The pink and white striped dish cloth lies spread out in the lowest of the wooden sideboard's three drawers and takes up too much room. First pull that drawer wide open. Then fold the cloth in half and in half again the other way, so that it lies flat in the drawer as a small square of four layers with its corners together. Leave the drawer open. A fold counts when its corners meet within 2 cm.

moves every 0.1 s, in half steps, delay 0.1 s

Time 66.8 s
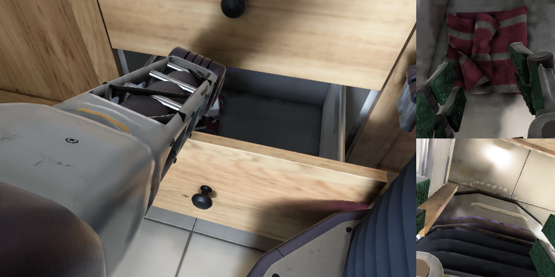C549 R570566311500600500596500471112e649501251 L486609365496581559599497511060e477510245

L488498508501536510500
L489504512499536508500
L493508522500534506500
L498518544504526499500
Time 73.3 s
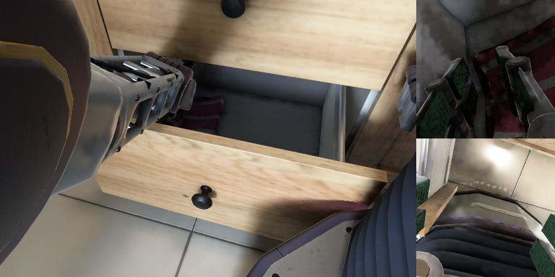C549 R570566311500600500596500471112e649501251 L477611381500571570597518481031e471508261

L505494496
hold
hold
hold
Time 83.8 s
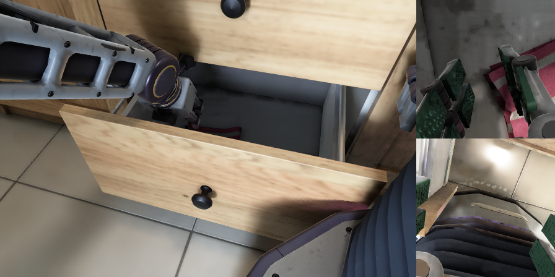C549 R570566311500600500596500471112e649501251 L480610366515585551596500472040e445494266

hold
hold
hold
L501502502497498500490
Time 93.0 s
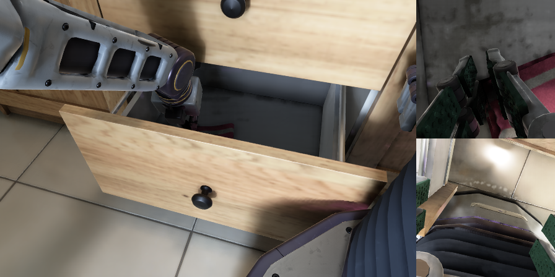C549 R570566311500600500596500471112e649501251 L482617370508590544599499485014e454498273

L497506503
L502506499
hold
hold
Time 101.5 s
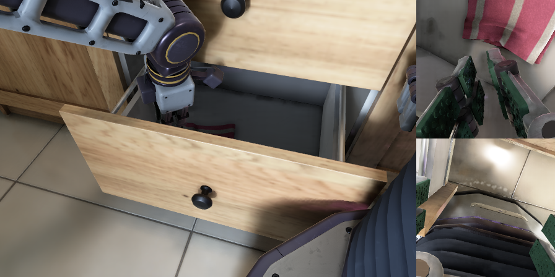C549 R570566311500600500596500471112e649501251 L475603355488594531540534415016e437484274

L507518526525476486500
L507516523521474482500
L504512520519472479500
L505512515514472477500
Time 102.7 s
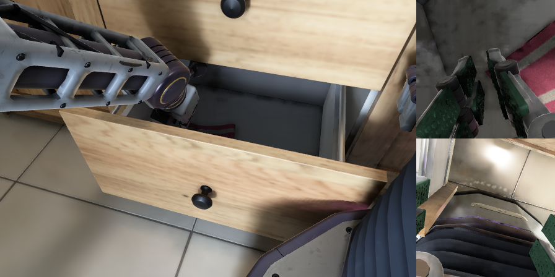C549 R570566311500600500596500471112e649501251 L479612367506585552591516462016e448496265

L505500512496480474500
L505498512497484479500
L502502506495490488500
L504508505492496497500
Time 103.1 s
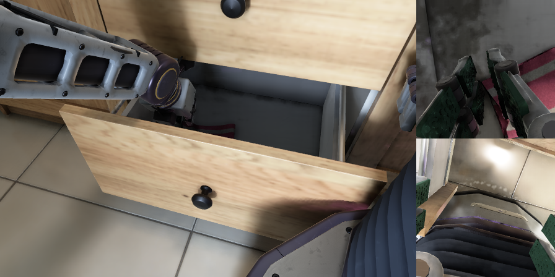C549 R570566311500600500596500471112e649501251 L480613369515584552597498476016e448496269

L504512505490498501500
L504514505489500502500
L503514503489502502500
L501510504489500502500
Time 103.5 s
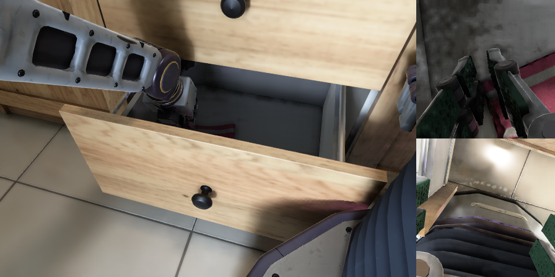C549 R570566311500600500596500471112e649501251 L481616371515588546598495479016e450495275

L501506502
L502504499
hold
hold
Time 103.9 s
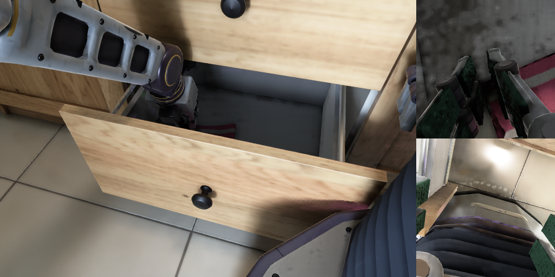C549 R570566311500600500596500471112e649501251 L481618371514590542598495479016e452495279

hold
hold
hold
hold
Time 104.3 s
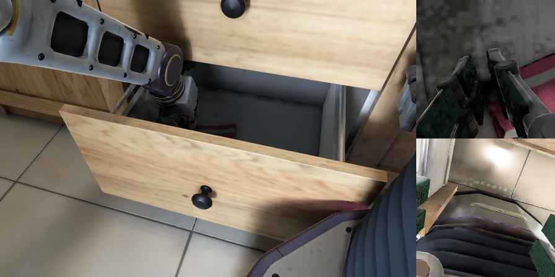C549 R570566311500600500596500471112e649501251 L481618371514590541598494479016e452495279

L500496497503500500500
L499484496508500501500
L494470487508504501500
L489460472502508499500e450468482
L486460465494512500540
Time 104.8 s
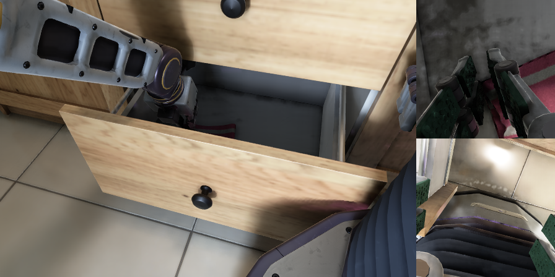C549 R570566311500600500596500471112e649501251 L480616370514588545597495478016e449494275

L487468466492512499540
L490478477492510499540
L495488488494506500531
hold
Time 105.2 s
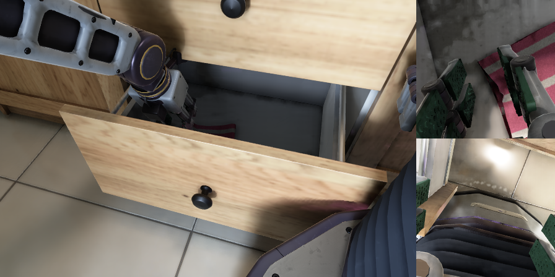C549 R570566311500600500596500471112e649501251 L477610363518590539595494471048e439486275

hold
hold
hold
hold
L500496497501504504500
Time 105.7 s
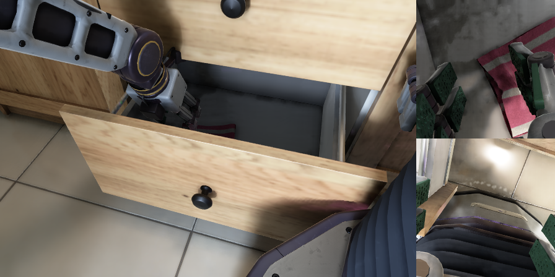C549 R570566311500600500596500471112e649501251 L477609363518591538595493470060e439486275

L499498496504508510500
L499498496504514517500
L500498494504520523500
L498496494505522527500
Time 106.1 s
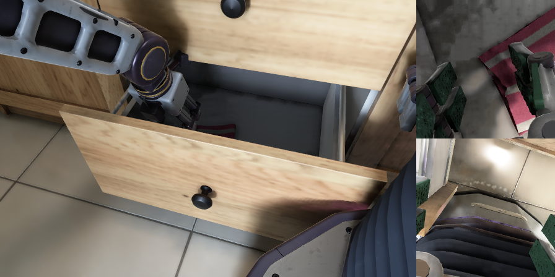C549 R570566311500600500596500471112e649501251 L477609362513591538592503462060e439486274

L496494493505524527500
L499492493505524527500
L498490491504524529500
L498490491501524528500
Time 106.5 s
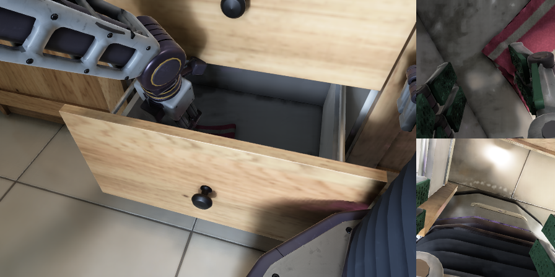C549 R570566311500600500596500471112e649501251 L476609361501591540582523447060e440487273

L496488493498526528500
L499488490495526525500
L498486489494526526500
L495486485493528525500
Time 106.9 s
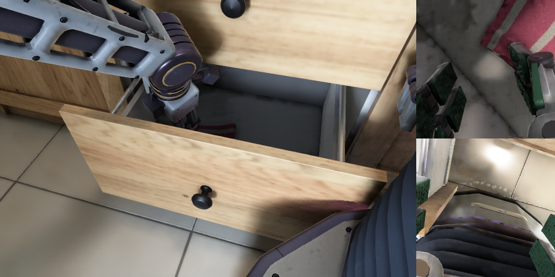C549 R570566311500600500596500471112e649501251 L476607359490591540563537432060e439487274

L495482485490528525500
L494482481486526523500
L496482477483526520500
L493478474479526516500
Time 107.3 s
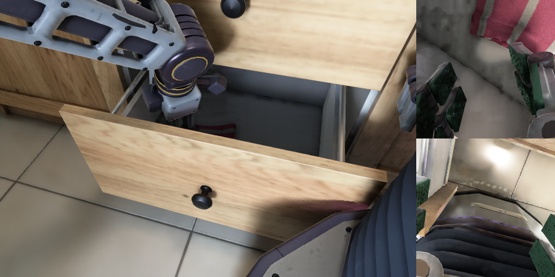C549 R570566311500600500596500471112e649501251 L475604355481592535541539418060e438484277

L494470468475524511500
L492448470474514501500
L495424473474504491500
L497404484476494484500
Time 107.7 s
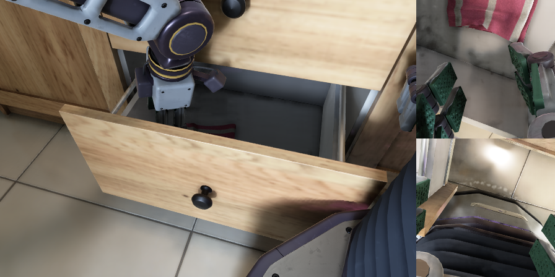C549 R570566311500600500596500471112e649501251 L473595349480596521526526407060e433477280

L501394492479484479500
L502390499483478478500
L503396500486476481500
L504416502488480484500
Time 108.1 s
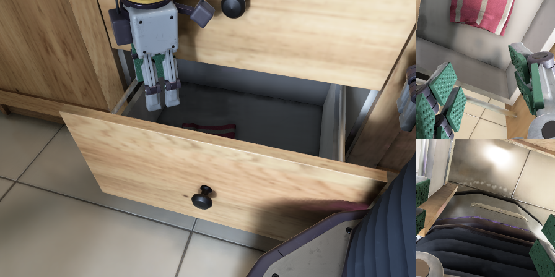C549 R570566311500600500596500471112e649501251 L473574347493600506539508408060e423460282

L504438502491486487500
L501466502
hold
hold
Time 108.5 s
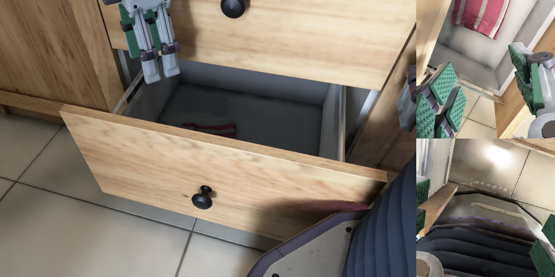C549 R570566311500600500596500471112e649501251 L473563347500600500547500412060e420449282

hold
hold
hold
hold
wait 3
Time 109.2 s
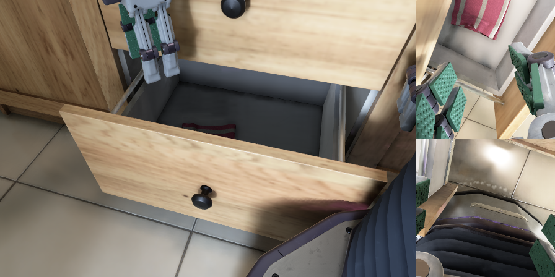C549 R570566311500600500596500471112e649501251 L473563347500600500547500412060e420449282

hold
hold
hold
hold
